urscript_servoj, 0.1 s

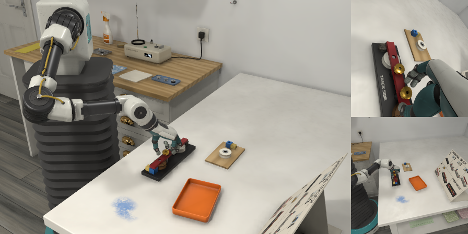R joints -22 59 118 45 -47 13, 380 -387 65, 0 1 -100, 97 24 0, 39, tips 15 19 124, 24 74 125, 6 74 125, -10 41 66, -22 39 59. Torso joints 441. Base. Camera 364 -1542 825, 4 88 -47, 100 -4 1
servoj([-0.3838, 1.0346, 2.0535, 0.7930, -0.8246, 0.2312])
rq_move(150)
set_thumb([0.015, 0.019, 0.124])
set_index([0.024, 0.074, 0.125])
set_middle([0.006, 0.074, 0.125])
set_ring([-0.010, 0.041, 0.066])
set_little([-0.022, 0.039, 0.059])
set_torso([0.441])
set_base([0.000, 0.000, 0.0000])

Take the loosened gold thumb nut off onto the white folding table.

servoj([-0.3415, 0.8355, 2.0944, 0.4452, -1.0270, 0.5593])
set_thumb([0.015, 0.020, 0.124])
set_little([-0.021, 0.039, 0.059])
set_base([0.000, 0.000, 0.0002])
